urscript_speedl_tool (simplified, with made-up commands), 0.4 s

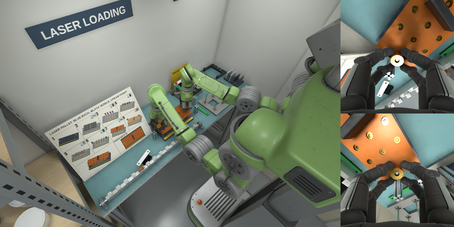R 91 817 706, -1 100 0, -14 0 99, 12, tips 18 -14 147, 18 14 147, -18 15 147, -18 -14 147. L -61 817 568, 0 100 0, 99 0 -14, 12, tips 19 14 146, 18 -14 147, -18 -14 147, -18 14 146. Base. Camera 874, 0 78 62, 100 0 0

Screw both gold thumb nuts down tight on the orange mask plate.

right: speedl(in_tool([-0.002, -0.002, -0.001, 0.00, 0.00, 0.29]), a=5)
right: rq_move(255)
right: set_thumb([-0.001, 0.019, 0.000])
right: set_index([0.000, -0.022, 0.000])
right: set_middle([0.000, -0.022, 0.000])
right: set_ring([0.000, 0.021, 0.000])
left: speedl(in_tool([0.000, 0.000, -0.003, 0.00, 0.00, 0.29]), a=5)
left: rq_move(255)
left: set_thumb([0.000, -0.018, 0.000])
left: set_index([0.000, 0.021, 0.001])
left: set_middle([0.000, 0.018, 0.000])
left: set_ring([0.000, -0.017, 0.000])
set_base([0.000, 0.000, 0.000])
